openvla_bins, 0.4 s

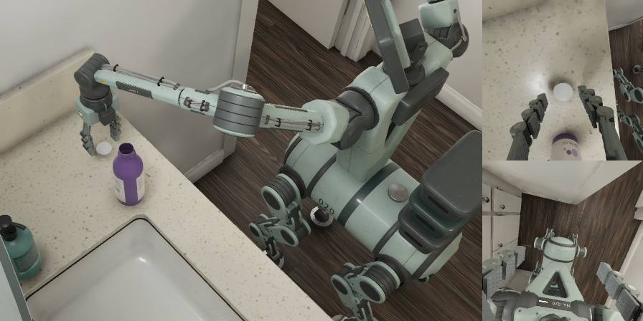R 144 -482 1491, -10 56 82, 71 -53 45, 116. L -330 -47 1488, -10 56 82, 74 -51 44, 56. Camera 2100, 10 -56 -82

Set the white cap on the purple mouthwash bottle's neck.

128 128 128 128 128 128 255 128 133 135 128 128 128 124
